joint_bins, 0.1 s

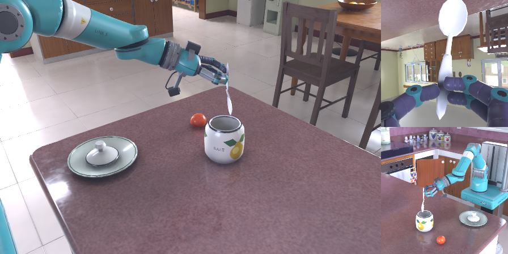R joints -13 39 79 -98 45 4, 687 1 227, 79 -46 -41, 50 87 0, 5, tips 0 -12 108, 10 6 108, -10 9 109. Torso joints 531. Camera 219 -510 513, 49 70 -52, 81 -59 -2

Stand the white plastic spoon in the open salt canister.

128 128 133 123 128 135 0 128 128 128 128 128 128 128 128 128 128
